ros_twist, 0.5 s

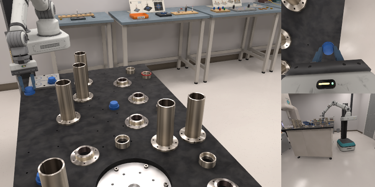R -227 -640 882, -1 -17 -98, -100 8 0, 37. Base. Camera -377 -1839 1420, 48 74 -46, 84 -54 -1

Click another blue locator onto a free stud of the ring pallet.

twist: {linear: {x: 0.066, y: 0.201, z: 0.011}, angular: {x: -0.01, y: 0.00, z: 0.03}}
gripper: {position: 0.000}
cmd_vel: {linear: {x: 0.000, y: 0.000}, angular: {z: 0.000}}
